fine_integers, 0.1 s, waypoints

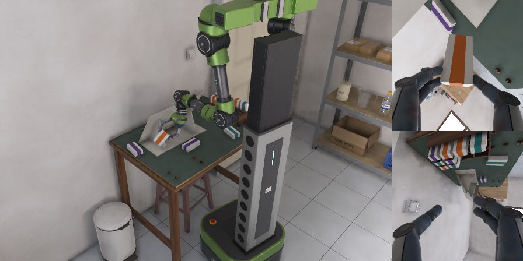R 432 -434 1147, 27 84 -47, -96 19 -22, 57, tips 0 -38 146, 12 37 147, -12 37 147. L 303 380 1000, 15 72 -68, -69 -41 -59, 49, tips 0 32 145, 12 -34 146, -12 -34 147. Base. Camera -1218 1221 2168, 68 -48 -55, -57 -82 0
43153,-43427,114658,-14502,15417,6208,5715,0,-3751,14575,1152,3676,14656,-1152,3671,14670,30308,37953,100035,-21210,9530,2122,4859,0,3192,14473,1152,-3377,14648,-1152,-3377,14665,0,0,0

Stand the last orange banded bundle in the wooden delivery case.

43164,-43410,114658,-14579,15384,6277,5596,0,-3744,14580,1152,3711,14660,-1151,3707,14674,30365,37425,100283,-20766,9976,1993,3497,0,573,13580,1152,-983,14050,-1151,-982,14068,23,-4,-3
